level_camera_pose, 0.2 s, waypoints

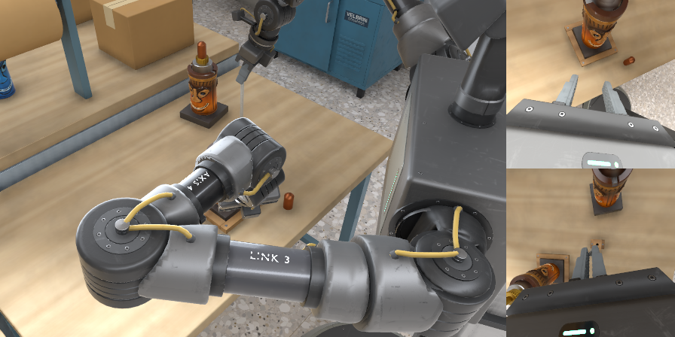R -4 631 1046, -33 93 17, 46 1 89, 7. L 3 687 652, -9 84 53, 97 -3 22, 46. Base. Camera 860, 3 67 74, 100 -4 0
R499658511467593517546501589007 L501672413491584553597497522046 B500500500

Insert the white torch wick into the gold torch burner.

R498645505465593514539501592000 L510676422490586550597498523046
